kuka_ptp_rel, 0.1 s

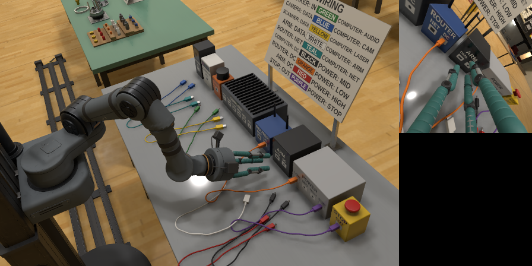R joints -25 79 55 113 -39 -68 119, 671 -213 75, 91 -2 -42, 42 0 91, 31. Torso joints 706. Base. Camera 241 -908 963, 23 70 -67, 90 -42 -12

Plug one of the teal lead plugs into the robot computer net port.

PTP_REL {A1 -3.22, A2 1.65, A3 -0.64, A4 3.24, A5 3.24, A6 -1.78, A7 -1.92}
